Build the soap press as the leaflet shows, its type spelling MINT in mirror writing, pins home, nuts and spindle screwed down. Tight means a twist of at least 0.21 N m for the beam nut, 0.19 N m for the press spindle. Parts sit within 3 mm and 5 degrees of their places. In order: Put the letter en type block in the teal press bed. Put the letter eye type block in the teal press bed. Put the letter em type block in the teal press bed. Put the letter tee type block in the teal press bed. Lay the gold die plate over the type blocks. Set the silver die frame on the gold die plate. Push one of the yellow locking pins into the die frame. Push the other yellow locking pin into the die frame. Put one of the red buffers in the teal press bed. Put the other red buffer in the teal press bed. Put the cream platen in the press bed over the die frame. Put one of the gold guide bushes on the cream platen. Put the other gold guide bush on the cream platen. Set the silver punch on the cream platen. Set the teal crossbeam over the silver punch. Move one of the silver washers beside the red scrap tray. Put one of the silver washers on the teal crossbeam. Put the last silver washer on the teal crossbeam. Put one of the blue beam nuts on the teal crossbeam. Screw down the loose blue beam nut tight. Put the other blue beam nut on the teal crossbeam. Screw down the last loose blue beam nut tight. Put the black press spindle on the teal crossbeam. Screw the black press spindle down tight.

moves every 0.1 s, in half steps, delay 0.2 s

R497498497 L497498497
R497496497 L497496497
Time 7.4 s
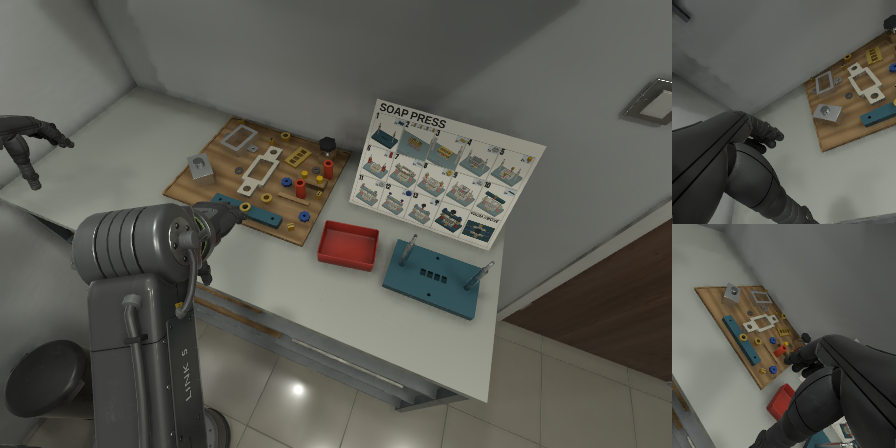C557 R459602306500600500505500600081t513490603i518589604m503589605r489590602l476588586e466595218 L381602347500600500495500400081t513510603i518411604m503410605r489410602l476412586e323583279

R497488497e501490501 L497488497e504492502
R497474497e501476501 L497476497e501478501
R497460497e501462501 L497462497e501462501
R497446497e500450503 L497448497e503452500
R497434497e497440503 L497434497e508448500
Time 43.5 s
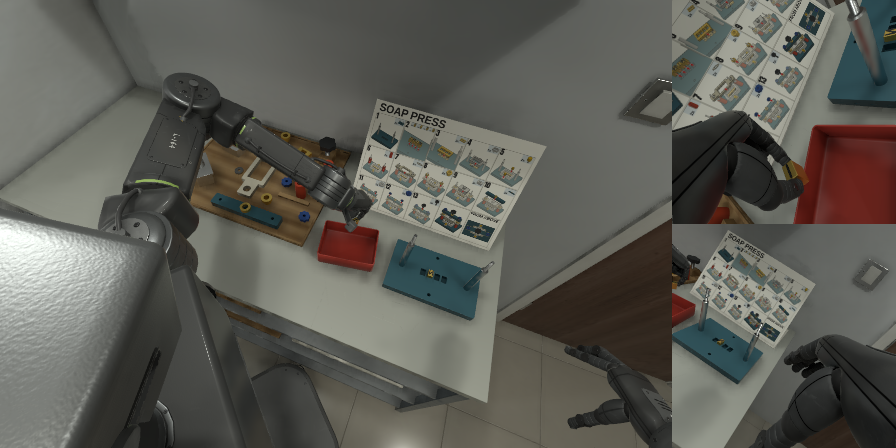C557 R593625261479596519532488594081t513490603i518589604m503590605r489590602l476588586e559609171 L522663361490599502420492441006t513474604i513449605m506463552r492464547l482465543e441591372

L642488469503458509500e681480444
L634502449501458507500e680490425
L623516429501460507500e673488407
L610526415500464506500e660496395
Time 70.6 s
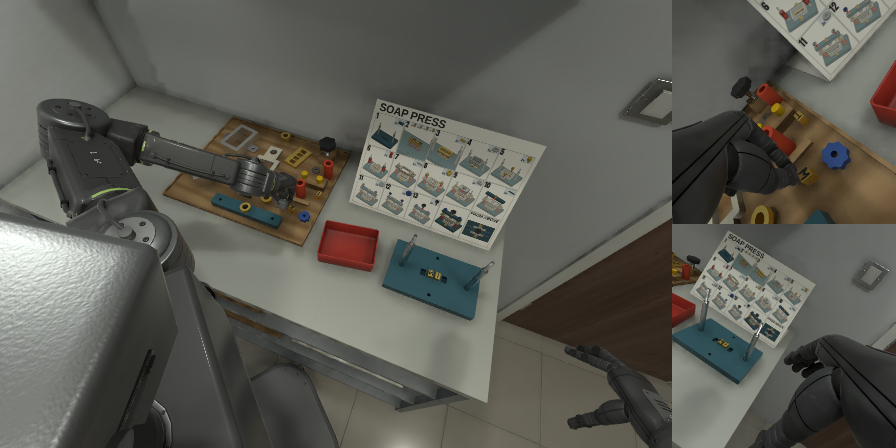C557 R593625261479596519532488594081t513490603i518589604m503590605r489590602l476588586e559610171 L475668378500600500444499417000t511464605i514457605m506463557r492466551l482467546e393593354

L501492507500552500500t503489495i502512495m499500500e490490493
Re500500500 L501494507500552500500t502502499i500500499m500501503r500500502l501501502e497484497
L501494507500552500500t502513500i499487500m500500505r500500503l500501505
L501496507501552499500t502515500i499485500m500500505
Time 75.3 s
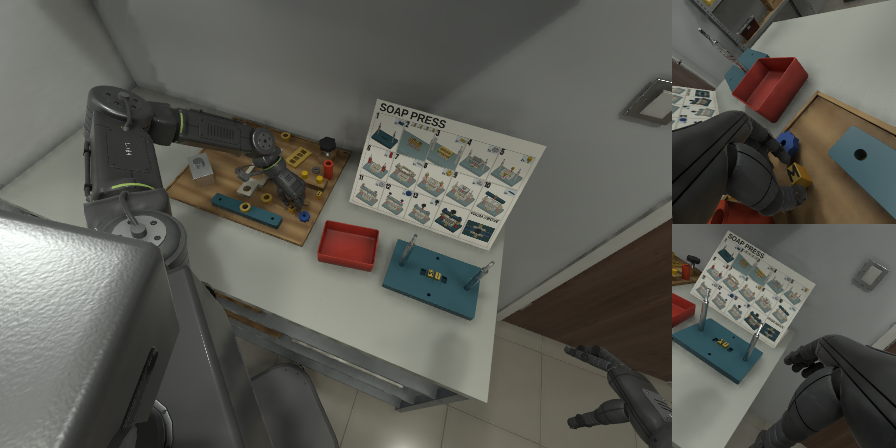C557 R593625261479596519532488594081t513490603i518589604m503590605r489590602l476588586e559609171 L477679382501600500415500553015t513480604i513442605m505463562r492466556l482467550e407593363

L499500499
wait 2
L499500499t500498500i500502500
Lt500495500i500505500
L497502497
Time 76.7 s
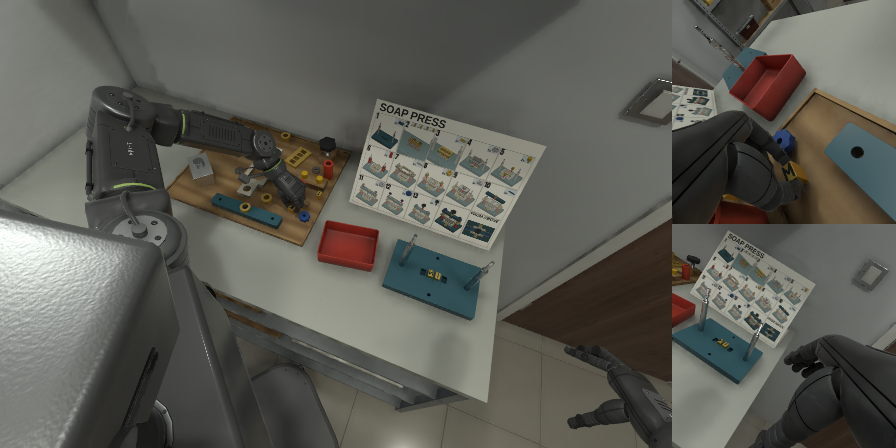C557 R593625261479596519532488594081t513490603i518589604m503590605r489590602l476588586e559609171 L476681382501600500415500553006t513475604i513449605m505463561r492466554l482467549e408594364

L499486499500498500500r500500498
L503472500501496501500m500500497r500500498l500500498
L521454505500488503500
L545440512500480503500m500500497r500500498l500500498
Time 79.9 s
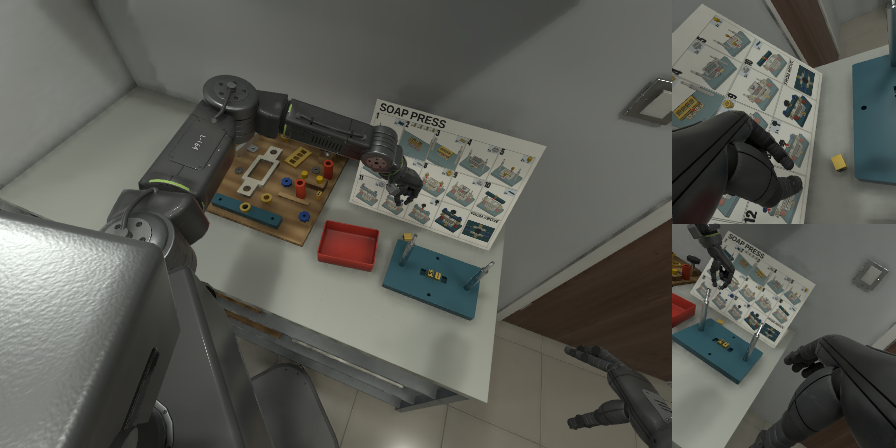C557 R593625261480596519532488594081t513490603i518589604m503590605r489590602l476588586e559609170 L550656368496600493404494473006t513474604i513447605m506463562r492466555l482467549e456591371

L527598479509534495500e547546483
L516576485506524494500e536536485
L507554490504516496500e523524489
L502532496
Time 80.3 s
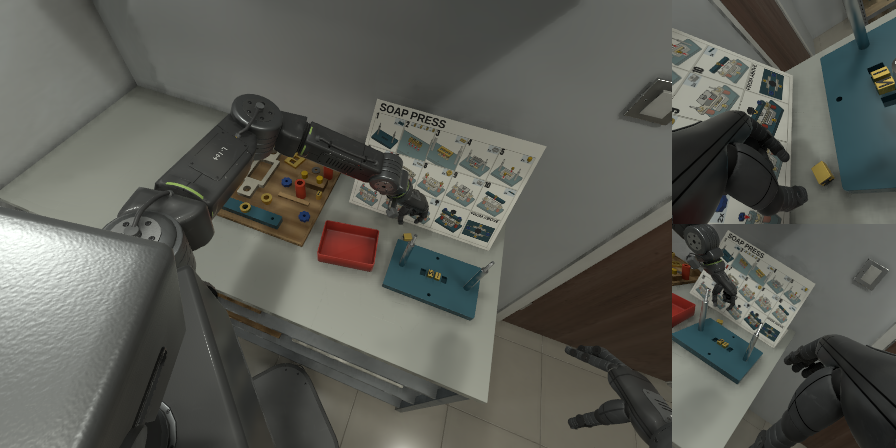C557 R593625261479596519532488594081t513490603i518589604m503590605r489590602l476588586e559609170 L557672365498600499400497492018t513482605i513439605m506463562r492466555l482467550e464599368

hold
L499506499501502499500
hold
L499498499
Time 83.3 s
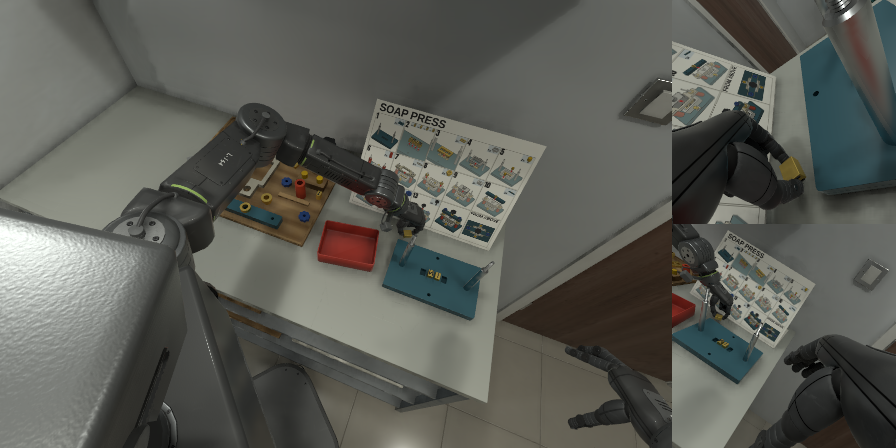C557 R593625261479596519532488594081t513490603i518589604m503590605r489590602l476588586e559610170 L556678360501600500400501498008t512474605i512445605m506463555r492466550l482467545e464602368

L395476407500502500500m500499499r500499499l500499499
L399490397499498501500
L405502389499494501500
L408512383497494500500
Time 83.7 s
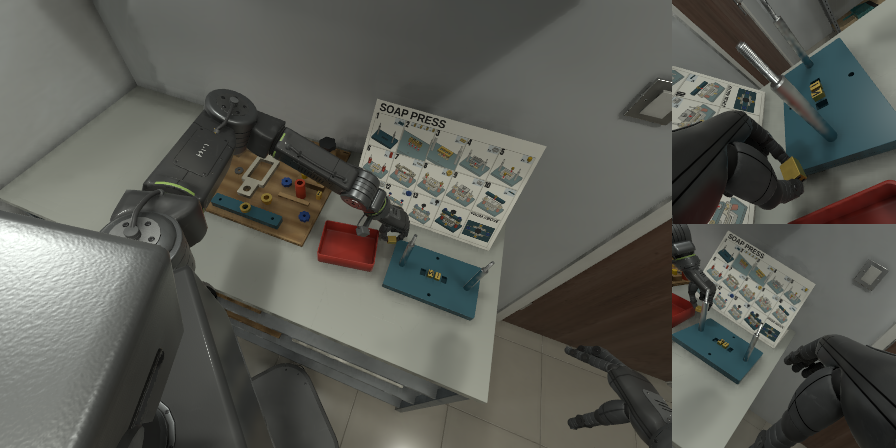C557 R593625261479596519532488594081t513490603i518589604m503590605r489590602l476588586e559610170 L541671350502600500400502503008t512474605i512445605m506463553r492466548l482466543e451599371

L411520383499492499500r499499499l500499500
L417526383499492499500e490538493
L423532391500492500500e506540492
L439540407497494500500
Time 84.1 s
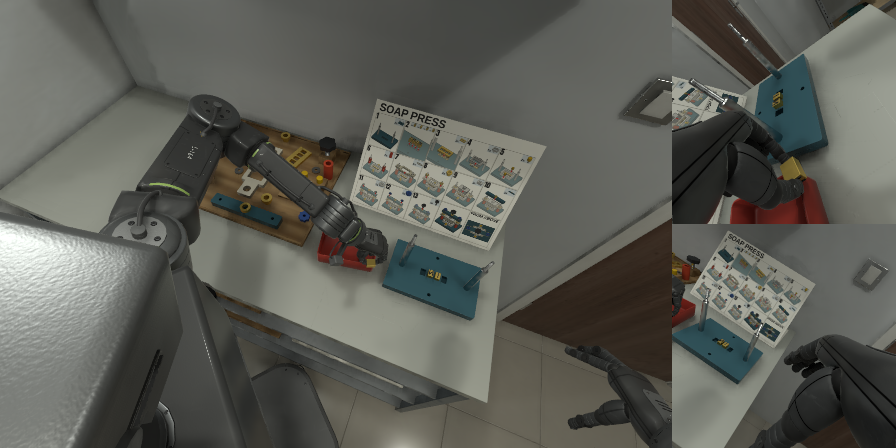C557 R593625261479596519532488594081t513490603i518589604m503590605r489590602l476588586e559610171 L527672333501600500400501500008t512474605i512445605m506462553r492465547l482465543e443602371

L454544428
L473544454
L485536473
L493524487
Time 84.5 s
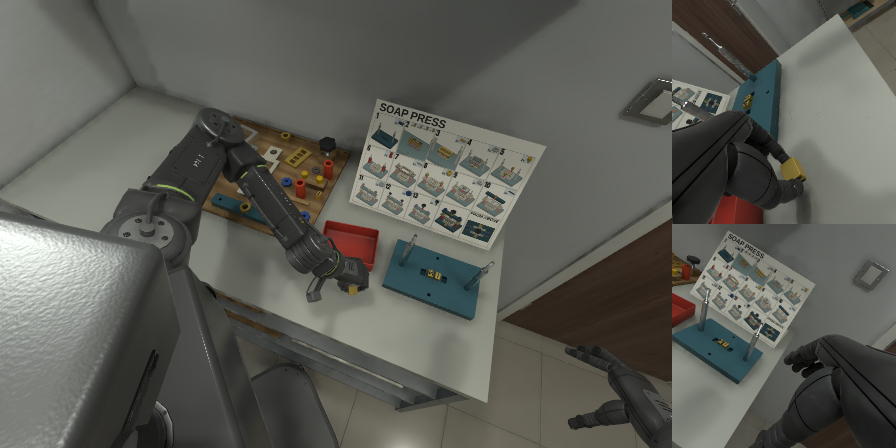C557 R593625261479596519532488594081t513490603i518589604m503590605r489590602l476588586e559609171 L516678318502600500400502496008t512474605i512445605m506462553r491465547l482465543e444609370

hold
hold
hold
hold
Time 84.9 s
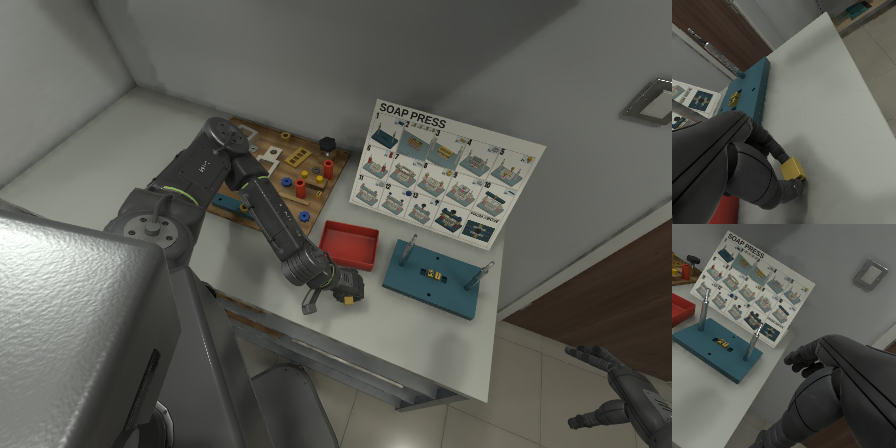C557 R593625261479596519532488594081t513490603i518589604m503590605r489590602l476588586e559609171 L515683315502600499400502496008t512474605i512445605m506462553r491465547l482465543e445613369

hold
L497498500500498500500
L499498501
hold
L499500501
hold
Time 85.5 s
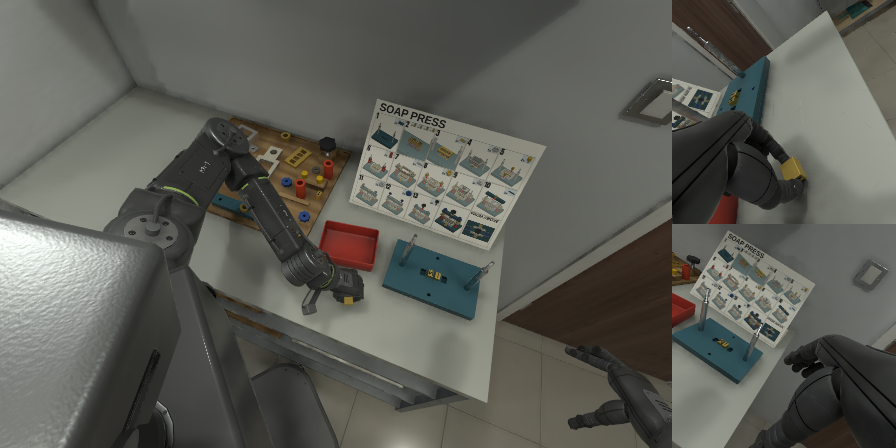C557 R593625261479596519532488594081t513490603i518589604m503590605r489590602l476588586e559609171 L515683315501600499400501495008t512474605i512445605m506462553r491465547l482465543e445613369

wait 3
L499500499497500497500
L499502499493500496500
L499504499
L500506500
L500508500
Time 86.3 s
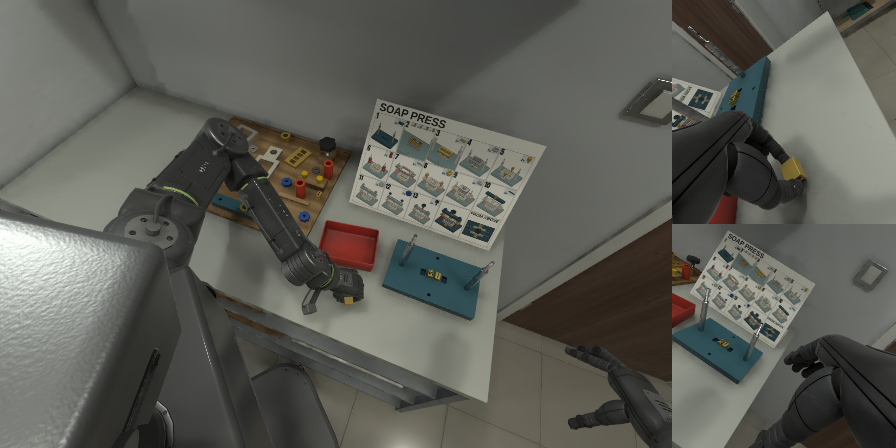C557 R593625261479596519532488594081t513490603i518589604m503590605r489590602l476588586e559609171 L515683315502600498400502495008t512474605i512445605m506462553r491465547l482465543e444613369

L500508500
L499506499
L497504497
hold
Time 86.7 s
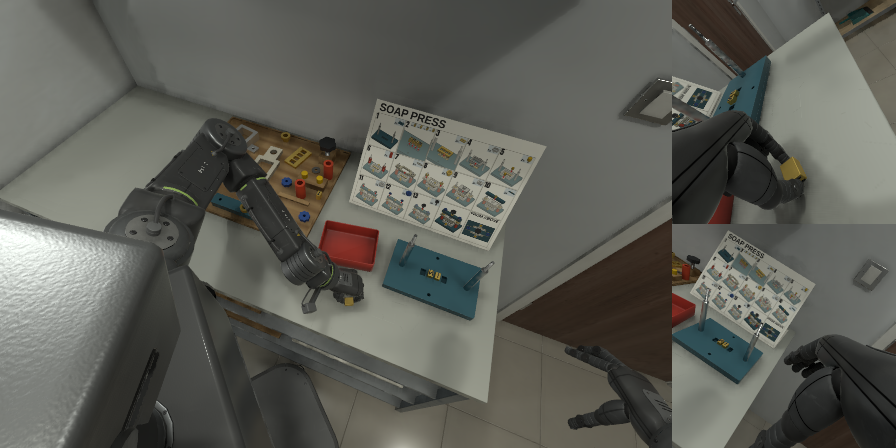C557 R593625261479596519532488594081t513490603i518589604m503590605r489590602l476588586e559609171 L515684315503600496400503495008t512474605i512445605m506462553r491465547l482465543e444613368

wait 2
Lt500493498i501508498
L499500499t500498500i500502500
L499498499t500501500i500499500
L499494499t500502500i500499500
L499488499t500502500i500498500
L499480501t500502500i500498500
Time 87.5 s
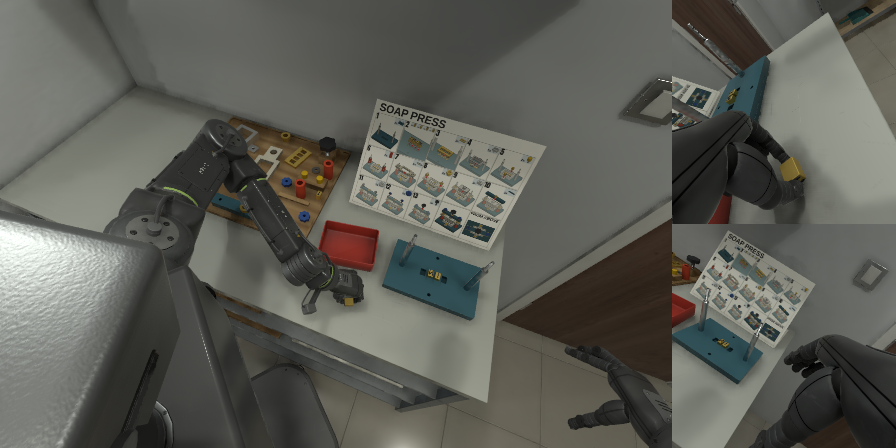C557 R593625261479596519532488594081t513490603i518589604m503590605r489590602l476588586e559609171 L515685314503600496400503495011t512476605i512443606m506462553r491465547l482465543e444614368

L499474501t500507500i500494500m500501502r500500501l500500501
L499470501t501507500i500495500m500501505r501502503l500502504
L500472500t501506500m500501506r500501505l500501503
L499476499m499501506r500501503l501501504
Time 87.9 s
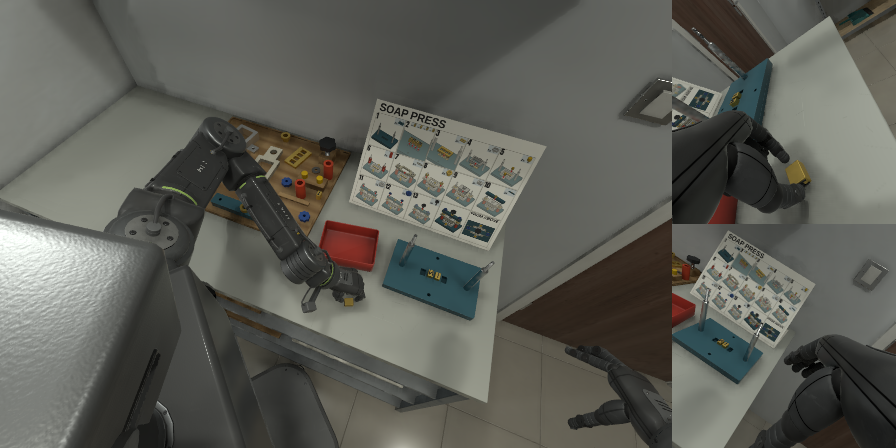C557 R593625261479596519532488594081t513490603i518589604m503590605r489590602l476588586e559609171 L515682315503600496400503495017t512480605i512439606m506463554r491465548l481465543e443612369

L499484499m499500504r500500502l500500502
Lm500500503r500500502
Ll500500501
Lr500500502l500500501
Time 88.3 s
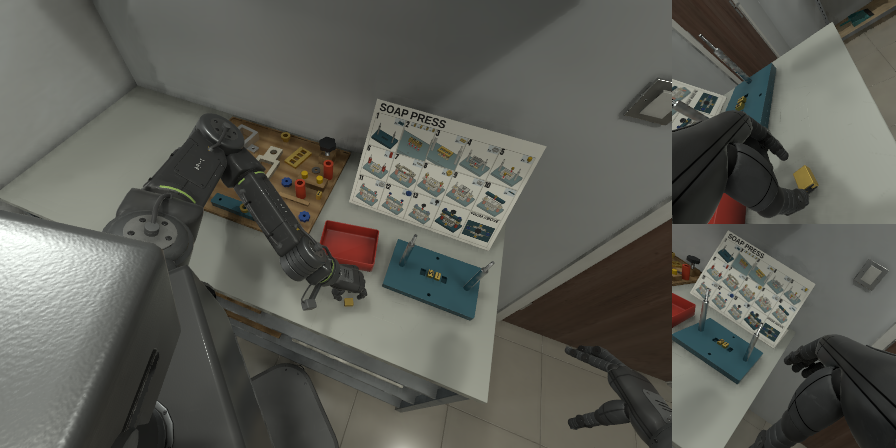C557 R593625261479596519532488594081t513490603i518589604m503590605r489590602l476588586e559609171 L515678315503600496400503495022t512484605i512437606m505464561r492466552l482466547e443611369

Lr500500502
Ll501500501
Lt500497500i500504500r500500502l501501502
L497498500497494500500t501495499i501505499r500500501l501501501
L499498501493486498500t500497500i500503500
L499498501487474498500t500497499i500504499
L496500501484464498500t500493499i501507499m500500498r500500498l500500499e500510497
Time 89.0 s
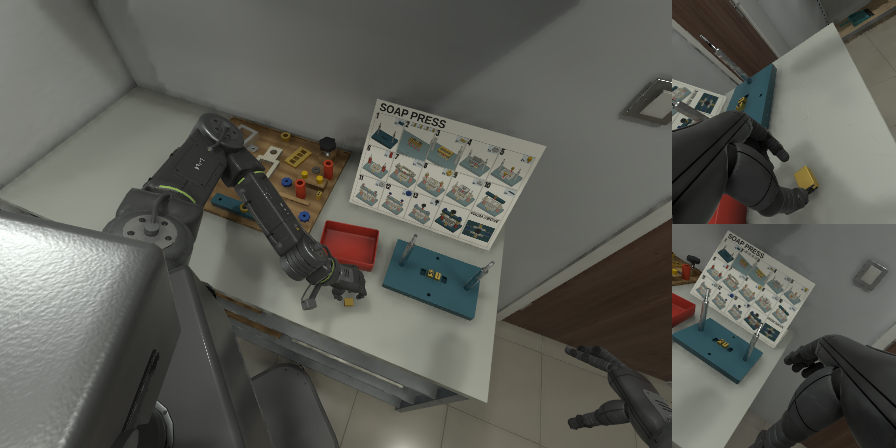C557 R593625261479596519532488594081t513490603i518589604m503590605r489590602l476588586e559609171 L515678315503600496400503494018t513482605i513440605m506464562r492466556l482467550e443611369

L496500501483458497500t500501500i500499500m499500500r500499500l500500501
L494500500482456495500i500497501r500500501l500500501
L496500501480454494500m500500501r500500501
L494500500480454491500
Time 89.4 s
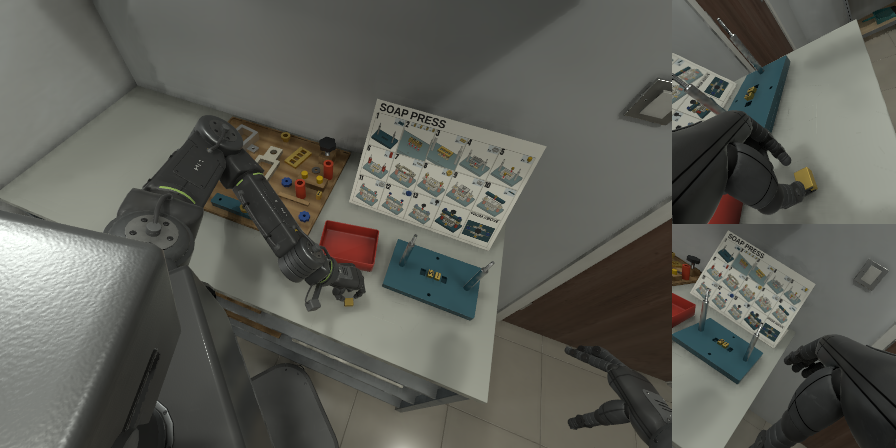C557 R593625261479596519532488594081t513490603i518589604m503590605r489590602l476588586e559609171 L515678315505599489402503478011t513477604i513444605m505464561r492466555l482467549e442612369

L494500500480452491500
L494500500482452490500
L494500500482452490500
L494500500483454488500e503522492
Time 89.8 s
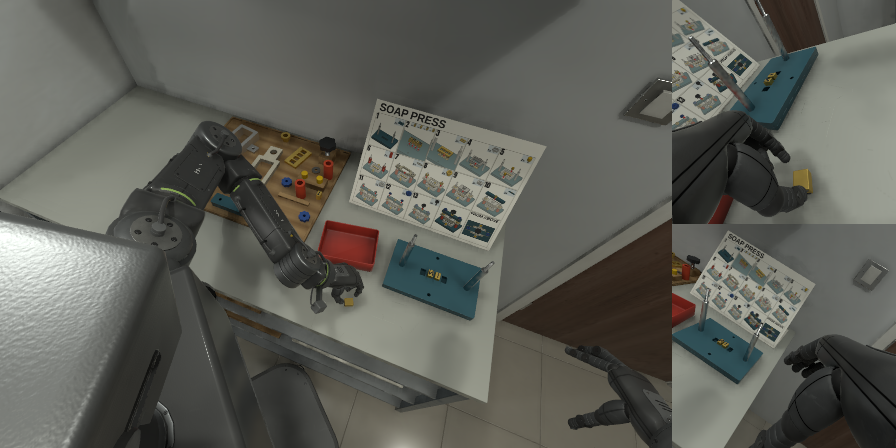C557 R593625261479596519532488594081t513490603i518589604m503590605r489590602l476588586e559609171 L515678315512597481411502454017t513481604i513440606m505464562r492466556l482467550e441615368

L494500500485454487500
L496500498486454486500
L494502497485452484500
L497500491486456483500e470574462
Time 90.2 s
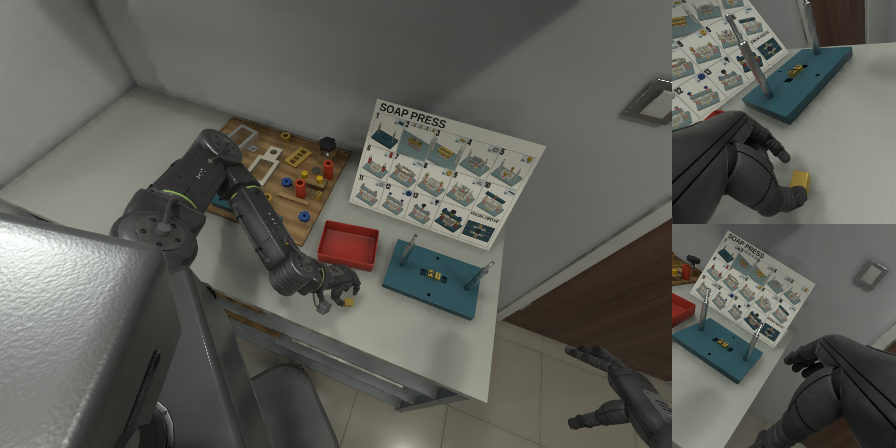C557 R593625261479596519532488594081t513490603i518589604m503590605r489590602l476588586e559609171 L515678315524594476426502433017t513481604i513440606m505464562r492466556l482467550e440619367

L502498484486464483500e431614428
L497500494490468487500e394636394
L493500504495470489500e388626377
L487504512497470491500e397606372
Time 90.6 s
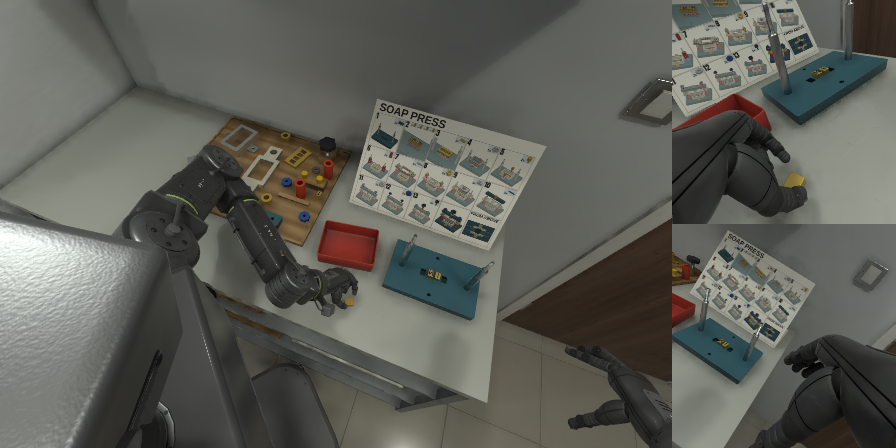C557 R593625261479596519532488594081t513490603i518589604m503590605r489590602l476588586e559610171 L515678313537590475443501418017t513481604i513440606m505464562r492466556l482467550e437628362

L487504512497464489500e414594364
L488506508498458486500e431584355
L490506504495454483500e448574356
L490504501496452482500e461560360
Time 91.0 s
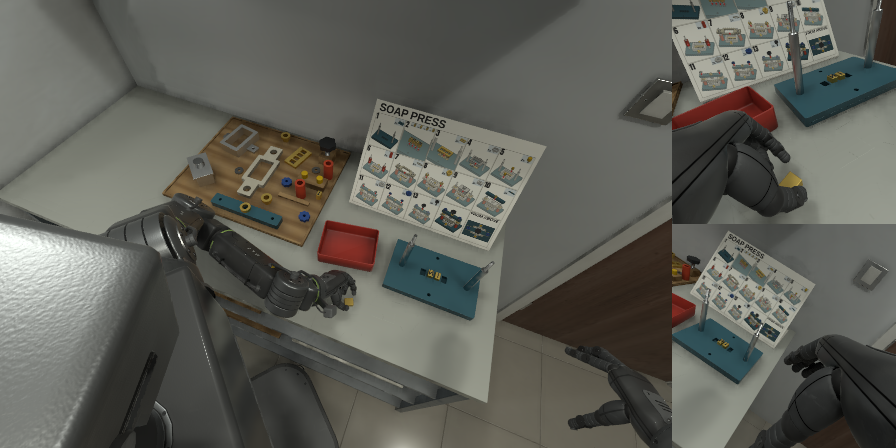C557 R593625261479596519532488594081t513490603i518589604m503590605r489590602l476588586e559609171 L515678313545586478456500410017t513481604i513440606m505464562r492466556l482467550e422646344

L492504497498452480500e472550366
L493502496498454480500e481540369
L494502494499460482500e487530377
L496500496499466484500e491522387
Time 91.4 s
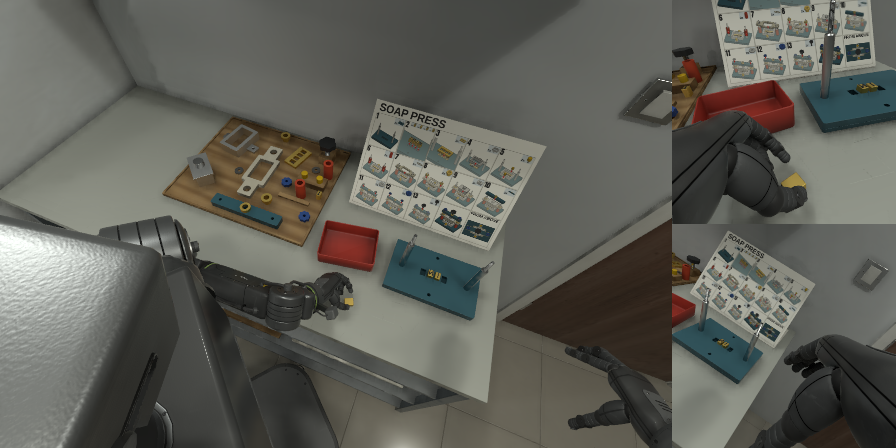C557 R593625261479596519532488594081t513490603i518589604m503590605r489590602l476588586e559609171 L514678314557581488480500402017t513481604i513440606m505464562r492466556l482467550e414656323

L496500496500474489500e495514405
L497500497500482492500e497508428
hold
hold
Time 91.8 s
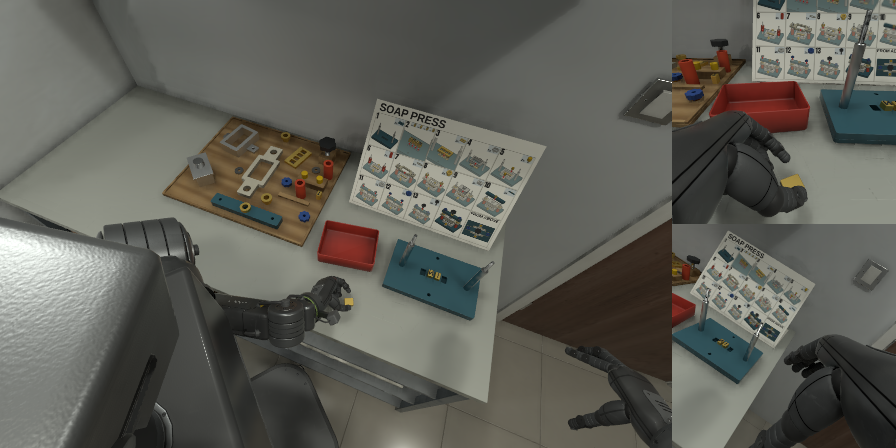C557 R593625261479596519532488594081t513490603i518589604m503590605r489590602l476588586e559609171 L514678314565576499499500400017t513481604i513440606m505464562r492466556l482467550e412660305

L499500501501498499500
hold
hold
hold
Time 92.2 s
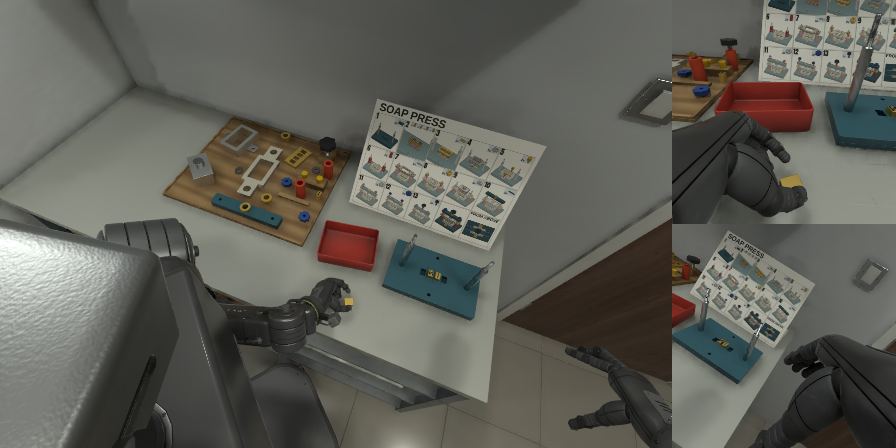C557 R593625261479596519532488594081t513490603i518589604m503590605r489590602l476588586e559609171 L514678314567574502504500400017t513481604i513440606m505464562r492466556l482467550e412661300

L496508501e496500490
L496518501e492498483
L496526501e491498476
L497528500e492496474
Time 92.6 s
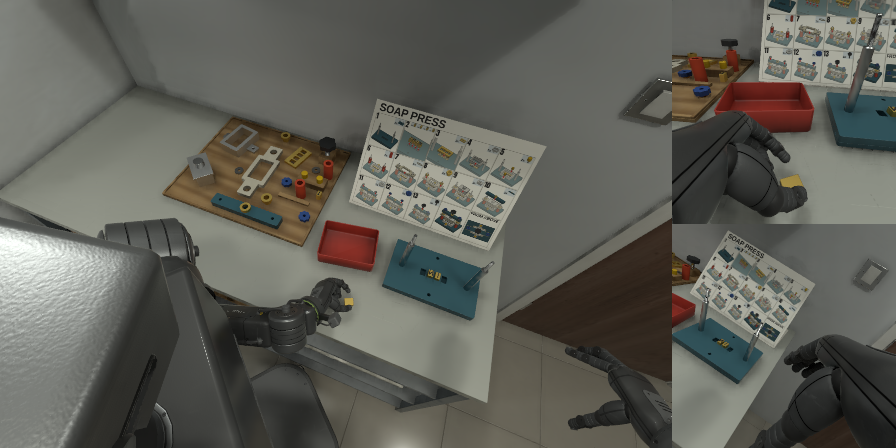C557 R593625261479596519532488594081t513490603i518589604m503590605r489590602l476588586e559609171 L514679314567574503504500400017t513481604i513440606m505464562r492466556l482467550e412661299

L497524500e494498473
L497520500t500497500i500504500e496498473
L497514500t500495500i500506500e498500480
L499508501t500495500i500506500
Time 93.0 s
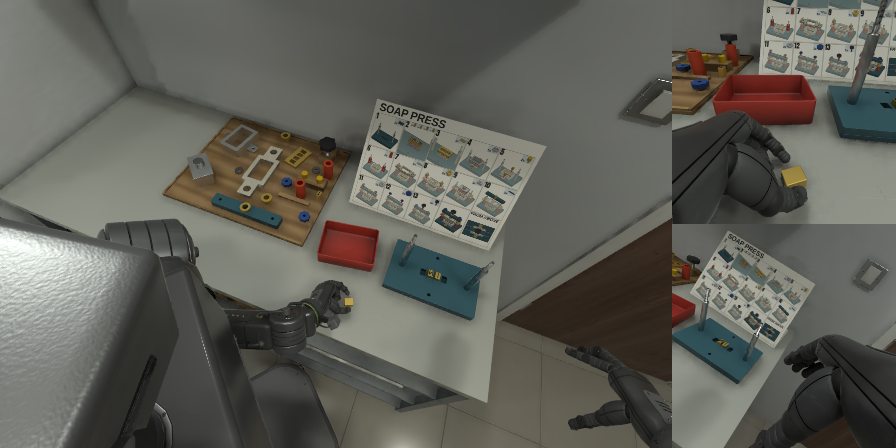C557 R593625261479596519532488594081t513490603i518589604m503590605r489590602l476588586e559609171 L514683314567574503504500400017t513481604i513440606m505464562r492466556l482467550e410660296

Lt500496500i500506500
Lt500496500i500506500
hold
Lt500497499i501505498l500500499
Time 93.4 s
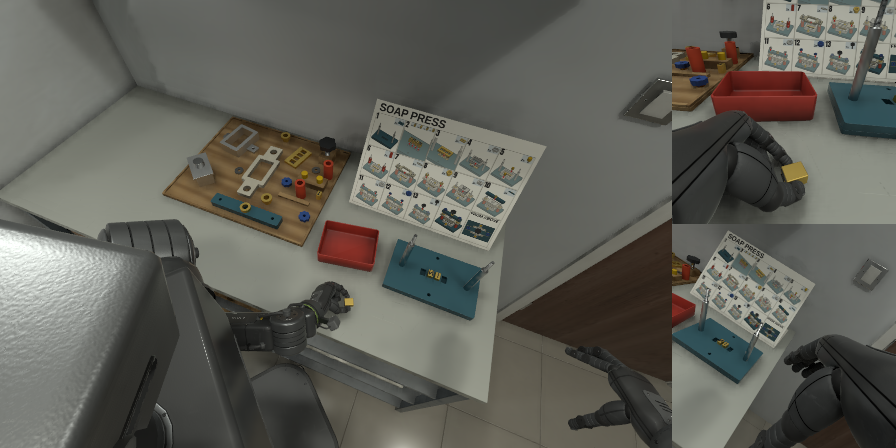C557 R593625261479596519532488594081t513490603i518589604m503590605r489590602l476588586e559610171 L514685314567574503504501400008t513476604i513447606m505464562r492466556l482467550e410660293

Lt501492497i502510496m500500498r500500498l500500498
Lt501487496i503514495m500500497
Li502513495r500500497l501500498
Lt501487496m500500497l501499498
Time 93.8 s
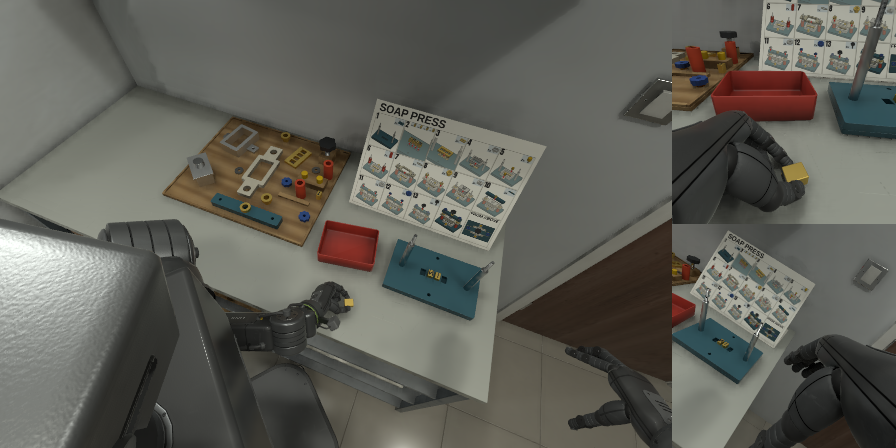C557 R593625261479596519532488594081t513490603i518589604m503590605r489590602l476588586e559610171 L514685314567574503504500400007t513476604i514450605m505464561r492466555l482467549e410660293

L499498501m500500497r500500498
L500486500500504500500r500500498l500500498
L501474501500510503500m500500497r500500498l500500498e500500500
L506470503500522506500e498498510
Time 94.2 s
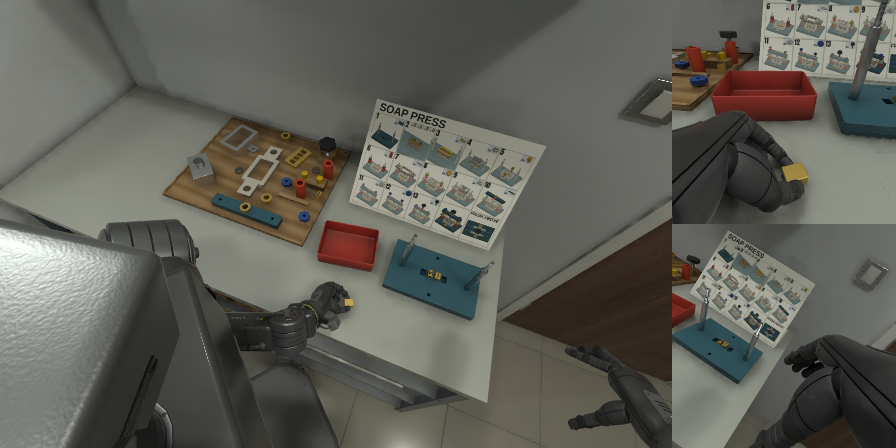C557 R593625261479596519532488594081t513490603i518589604m503590605r489590602l476588586e559610171 L514685314567574503504500400006t513475604i513450605m506464557r492466552l483466547e410660293

L508474506500534508500m500500498r500500498l500500498e498498532
L513480507501544513500
L514484509501548513500m500499498r500499498l500499498
L515486507502550514500
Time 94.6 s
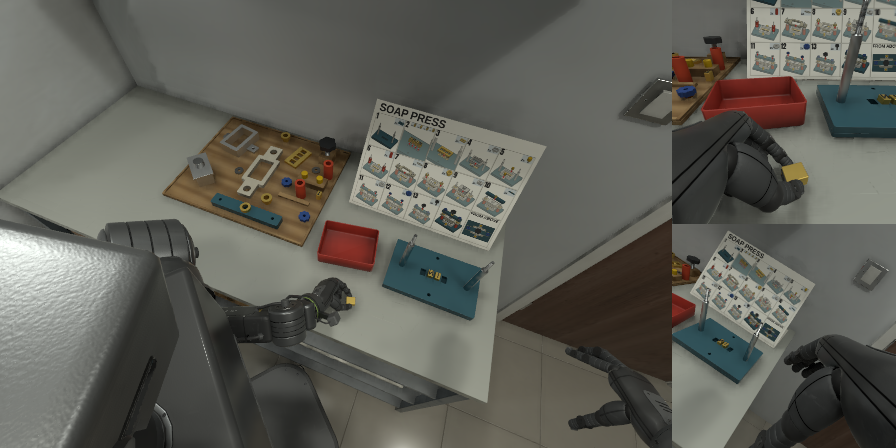C557 R593625261479596519532488594081t513490603i518589604m503590605r489590602l476588586e559609171 L515681314564577495492500400006t513475604i513450605m506464555r492466550l482466545e410660295

L515486507504552513500
L515486507505552514500
L515484507505552514500r500499499e519476612
L515484507507552513500e526472611
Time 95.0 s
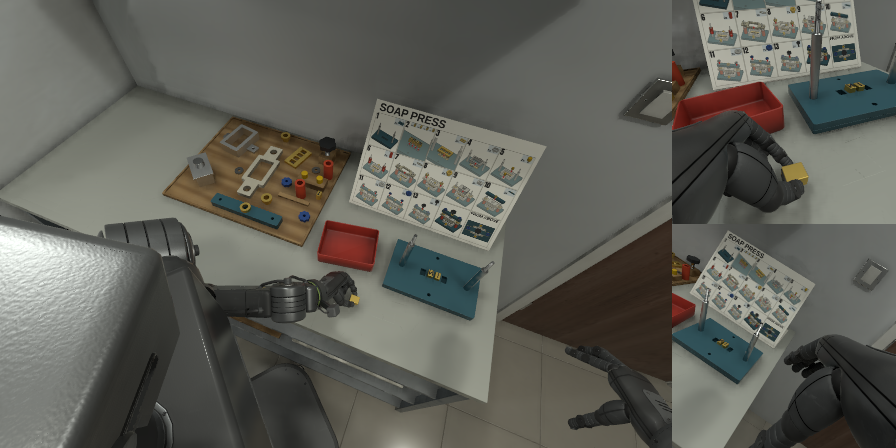C557 R593625261479596519532488594081t513490603i518589604m503590605r489590602l476588586e559610171 L518679315555581480466500406007t513475604i513450605m506463553r492465548l482465543e411660308

L515484507507552513500e529468605
L517484506510550513500e534464606
L518484505510550513500e540458603
L520486503512550513500e546458594
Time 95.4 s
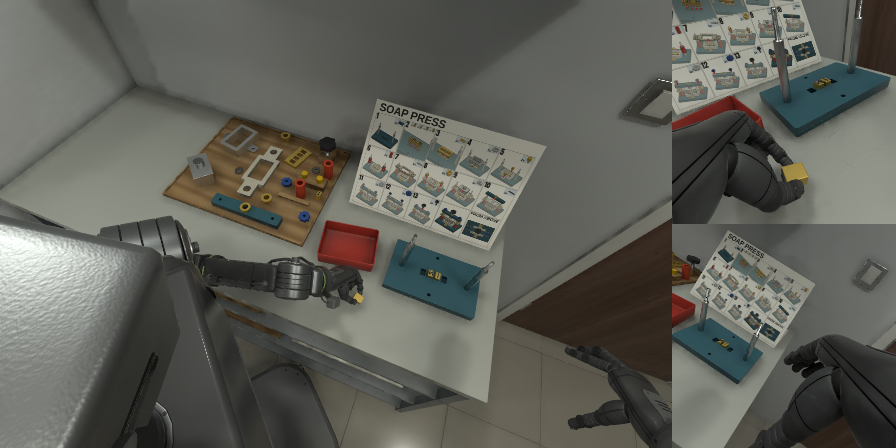C557 R593625261479596519532488594081t513490603i518589604m503590605r489590602l476588586e559610171 L520677315541586470441500419007t513475604i513450605m506463553r492465547l482465543e414656324

L521486505514548514500
L524486505518548516500
L527486505521546516500
L531486504526544516500
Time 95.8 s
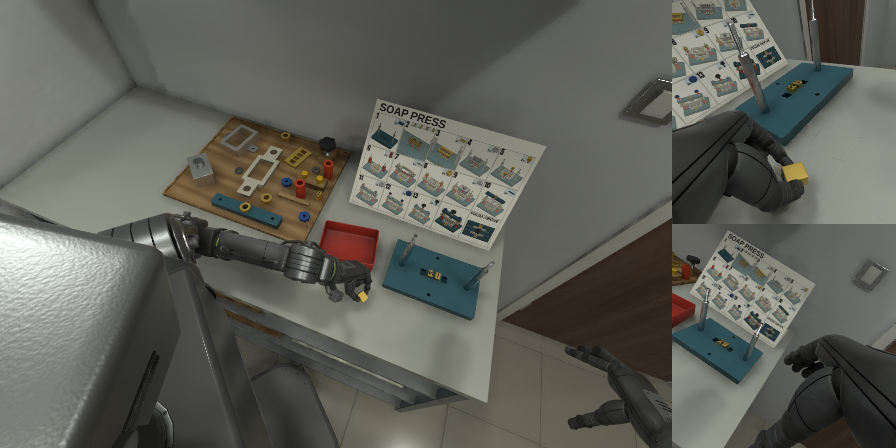C557 R593625261479596519532488594081t513490603i518589604m503590605r489590602l476588586e559609171 L523675316526591467422500437007t513475604i513450605m506463553r492465547l482465543e421650339

L534488504529540516500
L538490502535532516500
L540494501539526518500e590496516
L542496498543522517500e607468537
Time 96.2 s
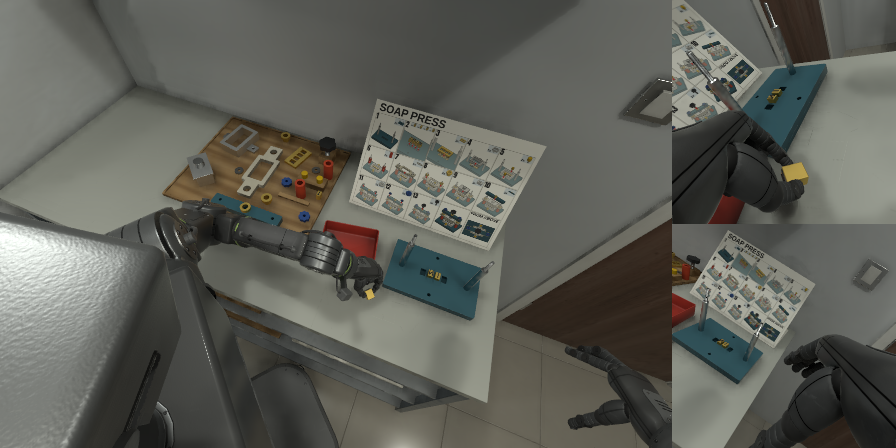C557 R593625261479596519532488594081t513490603i518589604m503590605r489590602l476588586e559609171 L528674317511596476410500457007t513475604i513450605m506463553r492465547l482465543e431647346

L544496497546518517500e630410575
L545498498548516515500e653354594
L542500507548514515500e668316583
L541502514549512514500e673304551
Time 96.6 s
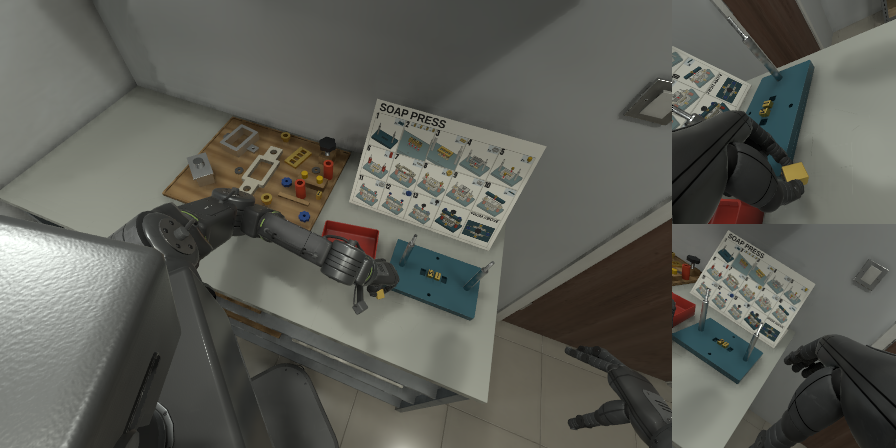C557 R593625261479596519532488594081t513490603i518589604m503590605r489590602l476588586e559610171 L534674316501600498405500469007t513475604i513450605m506463553r492465547l482465543e447643351

L539500518549510514500e669308513
L539498518551510513500e662326476
L541496517552512514500e648348447
L541496514553512513500e638370421
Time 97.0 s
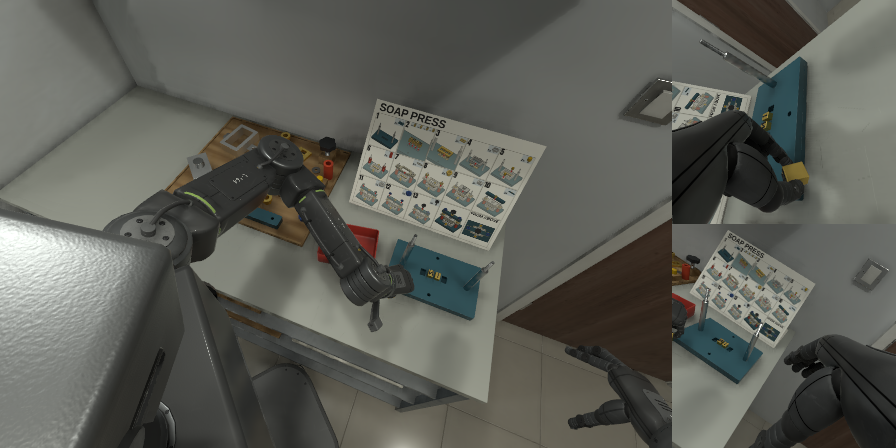C557 R593625261479596519532488594081t513490603i518589604m503590605r489590602l476588586e559609170 L541674317495597524403501476007t513475604i513450605m506463553r492465547l482465543e473616361

L542498510552514511500e625394405
Re501502504 L544498508551514510500e610414392
L542500507549512508500e595434391
L535500505544512505500e576452397
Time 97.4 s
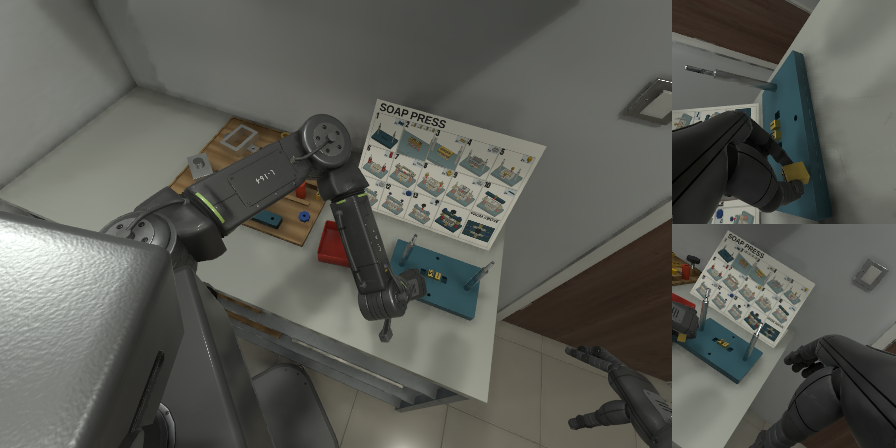C557 R593625261479596519532488594081t513490603i518589604m503590605r489590602l476588586e559609170 L548674320492586550401500483007t513475604i513450605m506463553r492465547l482465543e495595351

L528500504537510504500e557470412
L520506500527508502500e540492434
L513510502518504502500e525504457
L506510500e513506476
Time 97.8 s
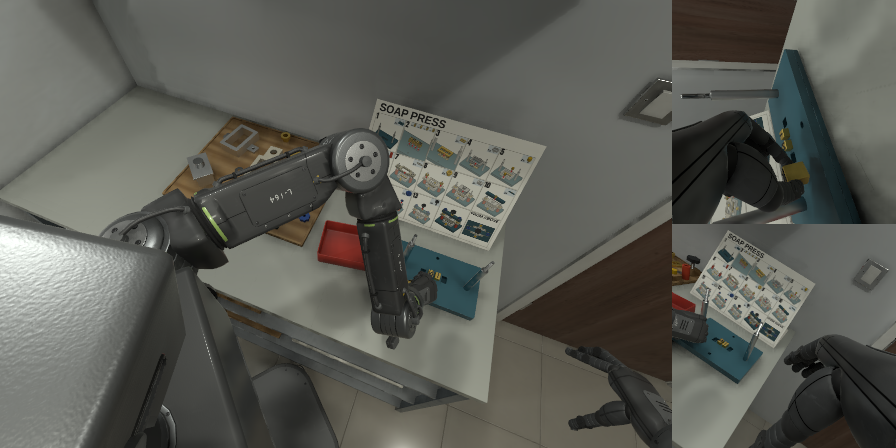C557 R593625261479596519532488594081t513490603i518589604m503590605r489590602l476588586e559610170 L554674321493572569401501490007t513475604i513450605m506463553r492465547l482465543e508586335

hold
hold
Lt502487496i502512496r499499499l500499500
hold
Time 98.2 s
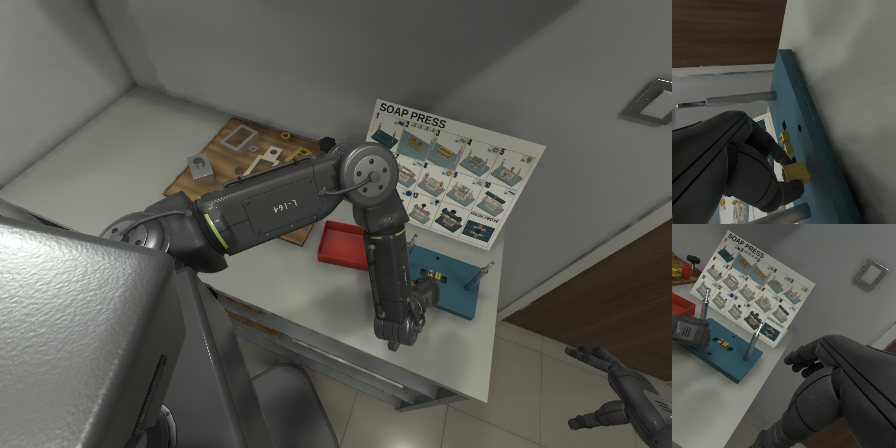C557 R593625261479596519532488594081t513490603i518589604m503590605r489590602l476588586e559610171 L555676321494568573400501491007t513475604i513450605m506463553r492465547l482465543e511586329

hold
hold
hold
L496500501
